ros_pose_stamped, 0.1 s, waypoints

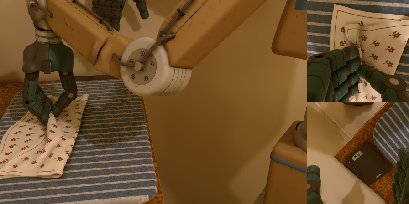R 646 4 266, 0 0 -100, 0 100 0, 156, tips 0 -96 181, 43 93 184, 14 93 184, -14 93 184, -43 93 184. L 582 370 113, 9 10 -99, -63 -77 -13, 0, tips 0 13 181, 43 -7 184, 14 -7 184, -14 -7 184, -43 -7 184. Camera -94 785 515, 56 -69 -46, -78 -62 -1
right_pose: {position: {x: 0.6461, y: 0.0043, z: 0.2655}, orientation: {x: 0.000, y: -1.000, z: 0.001, w: 0.001}}
right_gripper: {position: 0.1564}
right_thumb: {thumb_x: 0.0000, thumb_y: -0.0958, thumb_z: 0.1806}
right_index: {index_x: 0.0427, index_y: 0.0929, index_z: 0.1837}
right_middle: {middle_x: 0.0142, middle_y: 0.0929, middle_z: 0.1837}
right_ring: {ring_x: -0.0142, ring_y: 0.0929, ring_z: 0.1837}
right_little: {little_x: -0.0427, little_y: 0.0929, little_z: 0.1837}
left_pose: {position: {x: 0.5820, y: 0.3696, z: 0.1125}, orientation: {x: -0.939, y: 0.337, z: -0.023, w: 0.062}}
left_gripper: {position: 0.0000}
left_thumb: {thumb_x: 0.0000, thumb_y: 0.0128, thumb_z: 0.1807}
left_index: {index_x: 0.0427, index_y: -0.0074, index_z: 0.1841}
left_middle: {middle_x: 0.0142, middle_y: -0.0074, middle_z: 0.1841}
left_ring: {ring_x: -0.0142, ring_y: -0.0074, ring_z: 0.1841}
left_little: {little_x: -0.0427, little_y: -0.0073, little_z: 0.1841}

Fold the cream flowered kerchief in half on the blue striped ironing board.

right_pose: {position: {x: 0.6461, y: 0.0049, z: 0.2660}, orientation: {x: 0.000, y: -1.000, z: 0.001, w: 0.001}}
left_pose: {position: {x: 0.5810, y: 0.3611, z: 0.1322}, orientation: {x: -0.911, y: 0.353, z: -0.078, w: 0.197}}
left_thumb: {thumb_x: 0.0000, thumb_y: -0.0127, thumb_z: 0.1670}
left_index: {index_x: 0.0427, index_y: 0.0048, index_z: 0.1784}
left_middle: {middle_x: 0.0142, middle_y: 0.0048, middle_z: 0.1784}
left_ring: {ring_x: -0.0142, ring_y: 0.0047, ring_z: 0.1784}
left_little: {little_x: -0.0427, little_y: 0.0048, little_z: 0.1784}
